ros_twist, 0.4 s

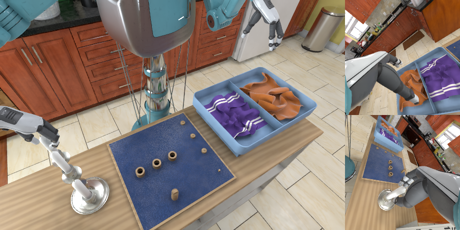R 247 -607 257, 1 1 -100, 75 66 2, 35, tips 15 22 124, 24 72 125, 7 72 125. L 448 126 372, 0 0 -100, -100 0 0, 96, tips 15 12 123, 21 -106 124, 4 -106 125. Base. Camera 702 -559 713, -46 46 -75, 69 72 2

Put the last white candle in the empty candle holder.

right_twist: {linear: {x: -0.035, y: 0.060, z: 0.122}, angular: {x: -0.03, y: 0.02, z: 0.00}}
right_gripper: {position: 0.035}
right_thumb: {thumb_x: 0.000, thumb_y: 0.000, thumb_z: 0.000}
right_index: {index_x: 0.000, index_y: 0.000, index_z: 0.000}
right_middle: {middle_x: 0.000, middle_y: 0.000, middle_z: 0.000}
left_twist: {linear: {x: 0.000, y: 0.000, z: 0.000}, angular: {x: 0.00, y: 0.00, z: 0.00}}
left_gripper: {position: 0.096}
left_thumb: {thumb_x: 0.000, thumb_y: 0.000, thumb_z: 0.000}
left_index: {index_x: 0.000, index_y: 0.000, index_z: 0.000}
left_middle: {middle_x: 0.000, middle_y: 0.000, middle_z: 0.000}
cmd_vel: {linear: {x: 0.000, y: 0.000}, angular: {z: 0.000}}
